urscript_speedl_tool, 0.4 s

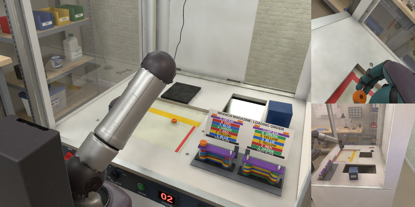R -160 664 1026, 1 100 0, -95 0 31, 20, tips 15 28 124, 24 63 126, 7 63 126, -10 40 64, -21 39 58. Base. Camera 693, 0 49 87, 100 -1 0

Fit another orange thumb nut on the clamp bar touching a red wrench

speedl(in_tool([0.000, 0.000, -0.003, 0.00, 0.00, 0.00]), a=5)
rq_move(242)
set_thumb([0.001, 0.005, -0.002])
set_index([-0.001, -0.005, -0.002])
set_middle([-0.001, -0.004, -0.003])
set_ring([0.000, 0.000, -0.011])
set_little([0.000, 0.002, -0.009])
set_base([0.000, 0.000, 0.000])
